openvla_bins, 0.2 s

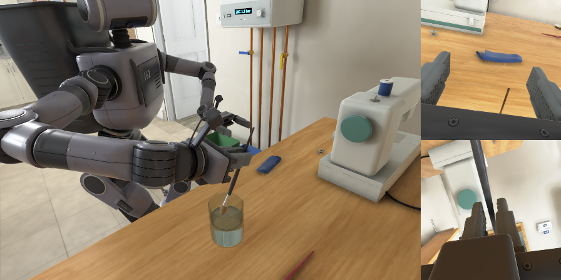R 65 35 511, 72 -1 69, -63 -42 65, 17. L 109 -45 947, 64 37 -68, -77 35 -53, 94. Camera 1227, -7 -89 -46

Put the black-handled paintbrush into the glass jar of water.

126 144 135 128 128 128 0 128 128 128 128 128 128 255
